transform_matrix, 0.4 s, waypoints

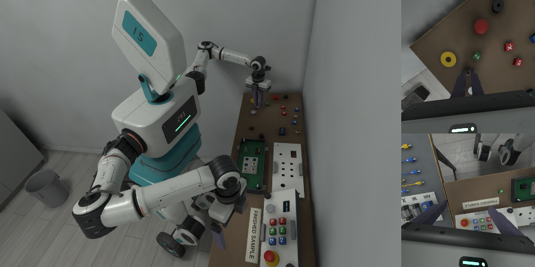R 466 -230 170, 0 0 -100, 0 100 0, 128. L 234 543 20, 0 0 -100, 99 -12 0, 15. Base. Camera 664 -516 868, -48 57 -67, 84 53 -16
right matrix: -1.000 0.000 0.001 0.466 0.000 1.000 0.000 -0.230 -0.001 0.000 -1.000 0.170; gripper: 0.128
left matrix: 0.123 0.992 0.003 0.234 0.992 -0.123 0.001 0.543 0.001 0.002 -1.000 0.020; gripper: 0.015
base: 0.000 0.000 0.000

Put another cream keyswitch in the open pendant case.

left matrix: 0.274 0.962 0.007 0.247 0.962 -0.274 0.001 0.496 0.003 0.006 -1.000 0.074; gripper: 0.008
